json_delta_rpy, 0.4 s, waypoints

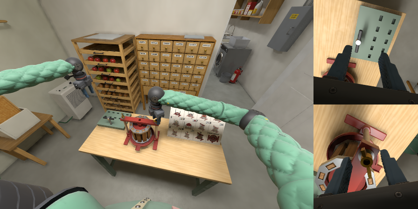R 583 99 263, 0 0 -100, -77 -64 0, 48. L 668 605 351, 0 0 -100, 100 -1 0, 45. Camera 146 22 803, 73 12 -67, 17 -99 0

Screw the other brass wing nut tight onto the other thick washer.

{"right": {"position": {"x": -3.5, "y": 30.7, "z": 3.8}, "rotation": {"roll": 0.4, "pitch": 0.2, "yaw": 5.6}}, "left": {"position": {"x": 0.0, "y": -0.3, "z": 0.1}}}
